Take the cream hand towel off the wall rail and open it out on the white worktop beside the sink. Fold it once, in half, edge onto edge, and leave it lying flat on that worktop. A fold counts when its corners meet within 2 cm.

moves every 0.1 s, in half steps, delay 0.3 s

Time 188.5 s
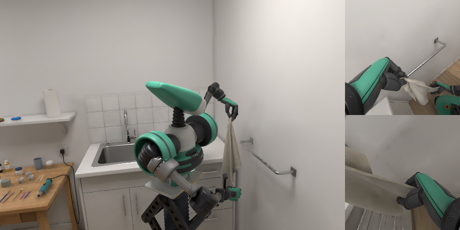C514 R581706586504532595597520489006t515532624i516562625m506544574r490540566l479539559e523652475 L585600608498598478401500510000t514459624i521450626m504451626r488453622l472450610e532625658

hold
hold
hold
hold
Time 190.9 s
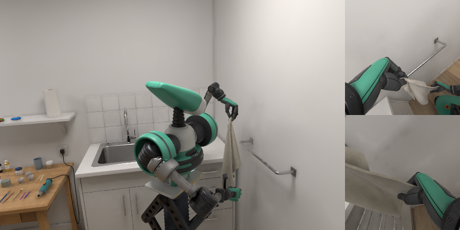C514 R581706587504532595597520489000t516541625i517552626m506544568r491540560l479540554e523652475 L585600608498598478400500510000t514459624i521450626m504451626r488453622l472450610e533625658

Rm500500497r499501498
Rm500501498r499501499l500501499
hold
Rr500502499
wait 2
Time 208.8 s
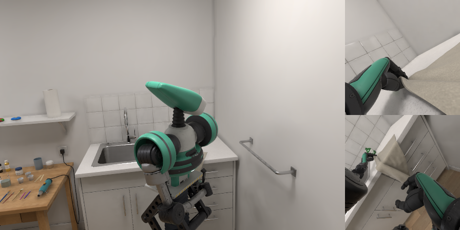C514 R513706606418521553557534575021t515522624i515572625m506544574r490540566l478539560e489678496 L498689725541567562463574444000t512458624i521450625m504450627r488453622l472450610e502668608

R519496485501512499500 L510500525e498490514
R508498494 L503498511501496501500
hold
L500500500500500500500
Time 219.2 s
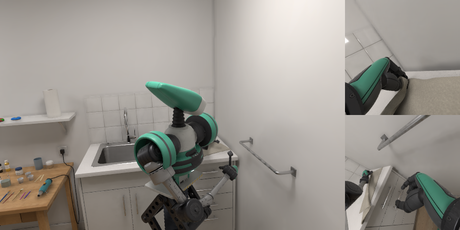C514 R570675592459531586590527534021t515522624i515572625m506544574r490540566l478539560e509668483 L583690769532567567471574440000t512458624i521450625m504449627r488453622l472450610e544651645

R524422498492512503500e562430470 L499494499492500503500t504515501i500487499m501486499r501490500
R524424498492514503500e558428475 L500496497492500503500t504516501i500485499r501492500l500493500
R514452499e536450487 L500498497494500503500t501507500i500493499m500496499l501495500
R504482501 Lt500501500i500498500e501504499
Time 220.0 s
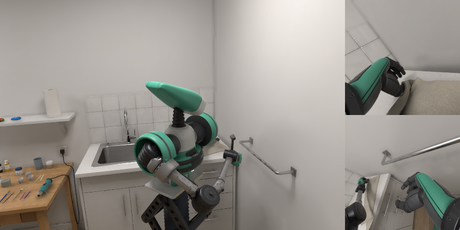C514 R577655592468537587593531521021t515522624i515572625m506544574r490540566l478539560e525649474 L583688769530572563469569435026t515473624i521433625m504433625r488434622l473432610e538651646

R503492500 L496500499499500501500t500501500i500499500m500499500r500499500l500498500e513506495
R507468498497504503500e524464492 L494498495493500505500e488508495
R513446498493506505500e540430485 L495498487486500506500e467506497
R515430498490508505500e546406488 L492496485482500508500i500499500m500499500e460502499
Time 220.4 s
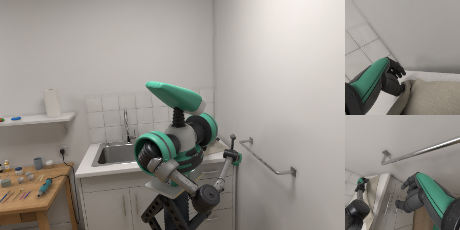C514 R577655592468538587592532520021t515522624i515572625m506544574r490540566l478539560e526649474 L583688769530572562469569435023t515473624i521434626m504434625r488433622l473432610e542652645

R521418498488510508500e546384491 L489496482478500509500e473506494
R521404498486510509500e544364497 L484492479476498511500
R524398495485510513500e531354501 L478484477478498509500
R522394493485510516500e519350515 L476474473482498508500
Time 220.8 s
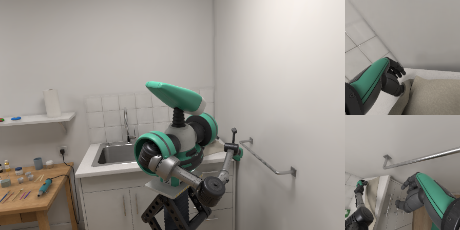C514 R579648592469540587592535517021t515522624i515572625m506544574r490540566l478539560e532637472 L582688768527577558466564431025t515473624i521433626m504433625r488433622l473430610e537653644

R519392491482512519500e505354521 L475468471488500508500
R517390491484512521500e493362531 L475464471490500505500
R517394491484510521500e482374538 L476464473492500503500
R515402492485508519500e478390545 L479466475492500503500
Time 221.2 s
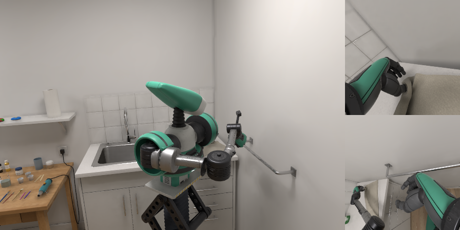C514 R584628591473546585590543506021t515522624i515572625m506544574r490540566l478539560e539607473 L578685763522587545463550422026t515473624i521433626m504433625r488433622l473430610e534656641

R511426494488506513500e479420541 L485478481493500505500
R508452497492504509500e484452529 L491484489
R506478497e492478515 L495494493
Re496490504 L500496497
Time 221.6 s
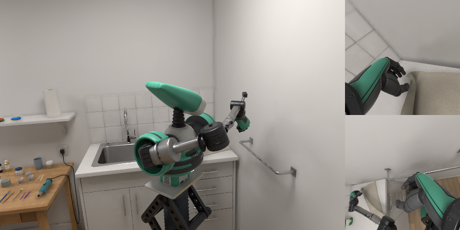C514 R588603588472552581582557491021t515522624i515572625m506544574r490540566l478539560e536580481 L572677756518590539462543418026t515473624i521433626m504432625r488433622l473430610e529658638

hold
hold
R500498500
Lt500501500r500499500
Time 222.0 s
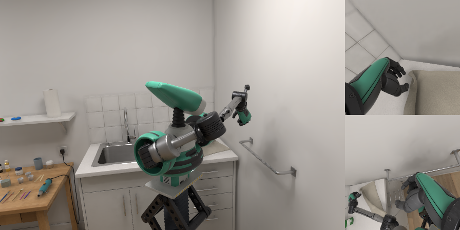C514 R589597588471554579579560488021t515522624i515572625m506544574r490540566l478539560e534573485 L571676754517591537461541418026t515473624i521433626m504432625r488433622l473430610e527659638

L493498493497502500500t500505500i500496500m500496500r500495500l500496500
L482498484496504502500
L463500469493506505500t500503500
L443500453492510506500
L429500441489512509500
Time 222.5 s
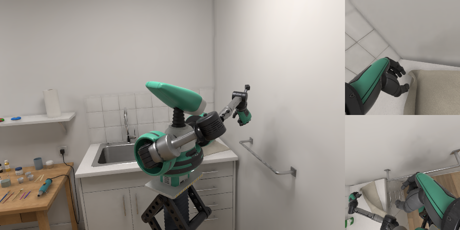C514 R590597588471554579579560488021t515522624i515572625m506544574r490540566l478539560e534573485 L570675753517592536460540417031t515476624i521431626m504430625r488430622l473428610e527659638

L422498434486514509500
L421498433486514509500
L419500434486516509500
L419500434486516509500
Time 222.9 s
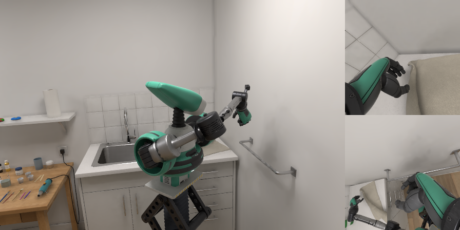C514 R590597588471554579579560488021t515522624i515572625m506544574r490540566l478539560e534573485 L558675743514595529453533418034t515478624i521429626m504429625r488428622l473426610e518661633

L421500433486514509500e452496464
L421498433485514511500e470504465
L422500434485514511500e494514471
L422502437486514509500e512522475
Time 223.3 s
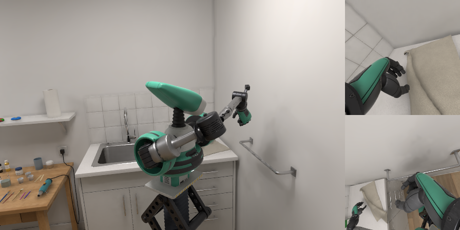C514 R590597588471554579579560488021t515522624i515572625m506544574r490540566l478539560e534573485 L541675729510597520442522421034t515478624i521429626m504429625r488428622l473426610e505661624

L422510437485514508500e520526478
L424520441485514508500e526524483
L428526445486512506500e523520486
L440526456489508506500e516514488
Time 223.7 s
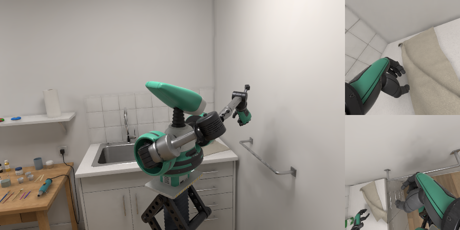C514 R589597588471554579579560488021t515522624i515572625m506544574r490540566l478539560e534573485 L527675716505599511435512425034t515478624i521429626m504429625r488428622l473426610e502663617

L456520468492506506500e507508493
L477512481494504503500
L491506492
hold
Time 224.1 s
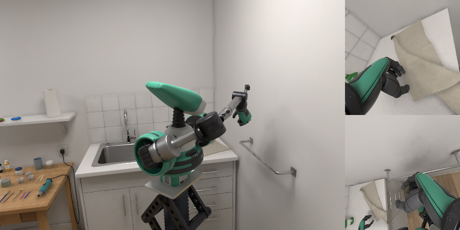C514 R590597588471554579579560488021t515522624i515572625m506544574r490540566l478539560e534573485 L512681704501600503429503430034t515478624i521429626m504429625r488428622l473426610e506668614

hold
L496510502
L493524505501500499500e510504498
L489538506503500497500e513508495
L486544506504500496500
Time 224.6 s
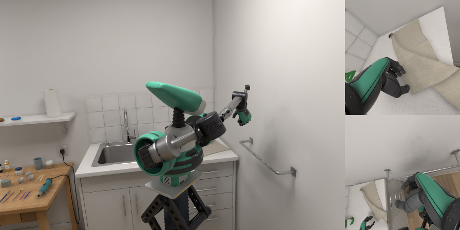C514 R590597588471554579579560488021t515522624i515572625m506544574r490540566l478539560e534573485 L509682702500600500428500431034t515478624i521429626m504429625r488428622l473426610e506668613

L487542505
L492530503503500497500
L496518502
L497518500
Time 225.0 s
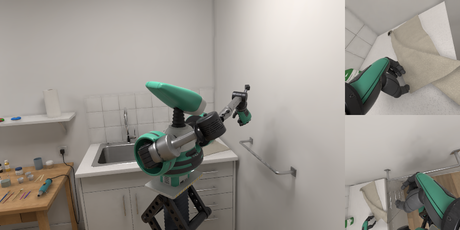C514 R590597588471554579579560488021t515522624i515572625m506544574r490540566l478539560e534573485 L506689703502600502428503431034t515478624i521429626m504429625r488428622l473426610e508669612

Lt498501501
hold
Lt498502501
L499520501t497502501m501500500
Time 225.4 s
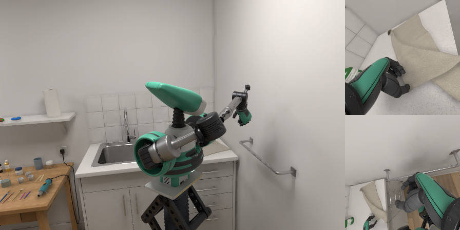C514 R590597587471553580579560488021t515522624i515572625m506544574r490540566l478539560e534573485 L505691703503600503428504431033t516477624i521428626m504428625r488428622l473426610e508669612

L499524501
L500502503
Lt496503500i500500499
Lt497503500
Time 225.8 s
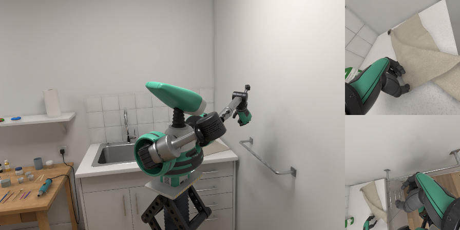C514 R590597587471553580579560488021t515522624i515572625m506544574r490540566l478539560e534573485 L505691703503600503428504431033t517477624i521428626m504429625r488428622l473426610e508669612

Lm499500500
L499504499
L499504499t499501500i500500501
hold
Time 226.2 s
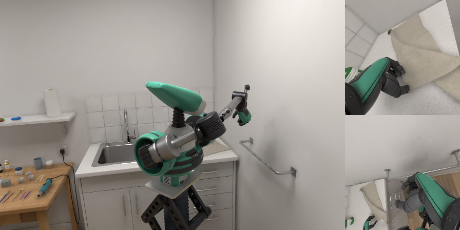C514 R590597588471554579579560488021t515522624i515572625m506544574r490540566l478539560e534573485 L505691704503600503428504431035t514479624i521429625m505429625r488428622l473426610e507669612

L499504499
Lt500502501
hold
Lt501500501i500502500m500501500r500502500
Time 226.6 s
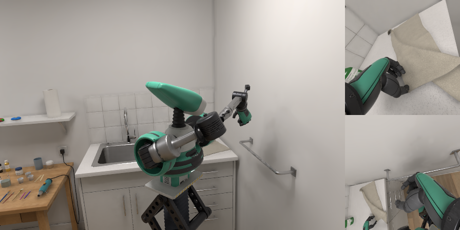C514 R590597588471554579579560488021t515522624i515572625m506544574r490540566l478539560e534573485 L505691704503600503428504431034t514478624i521429625m504429625r488428622l473426610e507669612

L500504500t501495500i500506500m500505500r500506500l500503500
Lt501494500
Lt501493500i500506500m500505500r500506500l500504500
Lt501494500i500506500m500505500r500506500l500505500
Lt501494500i500506500m500505500r500506500
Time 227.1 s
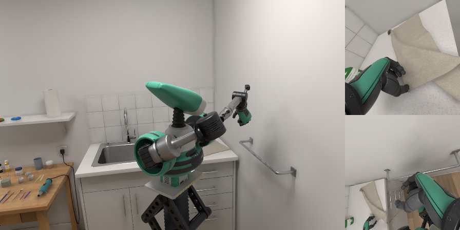C514 R590597588471554579579560488021t515522624i515572625m506544574r490540566l478539560e534573485 L505691704503600503428504431029t514476625i521432626m504432625r488431622l473428610e507669612

L501502501t500494499i500507499m500505500r500506500l500505500
Lt500494499i500507499m500505500r500506500l500506500
L500504500t500495500i500506500m500505500r500506500l500506500
Lt500496500i500505500m500505500r500506499l500506500
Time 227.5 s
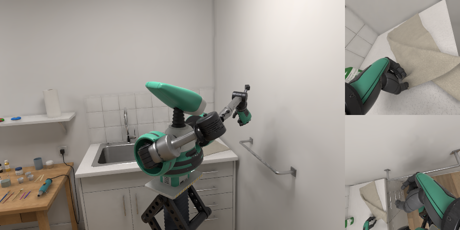C514 R590597588471554579579560488021t515522624i515572625m506544574r490540566l478539560e534573485 L505691704503600503428504431016t515469625i521439626m504438625r488439622l473433610e507669612

Lt500496500i500506500m500505500r500506499l500506500
Lt500494500i500507499m500505500r500505500l500506499
Li500508499m500505500r500505500l500506499
Lt500497499i500504499m500506500r500504500l500506500
